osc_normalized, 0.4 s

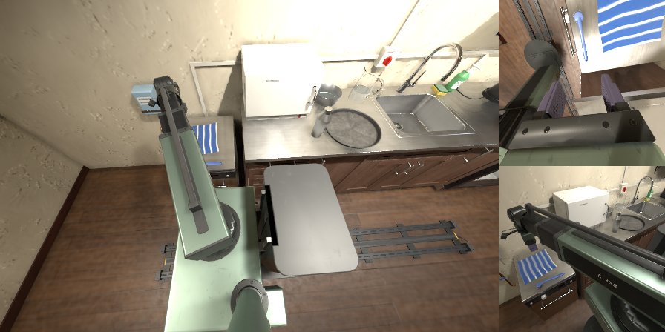R 243 -530 1134, 0 0 -100, 1 -100 0, 60. Base. Camera -49 102 1713, -3 -52 -85, -100 7 0

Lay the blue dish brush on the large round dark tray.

[0.000, 0.000, -0.250, 0.000, 0.000, 0.000, -0.28, 0.000, 0.000, 0.000]
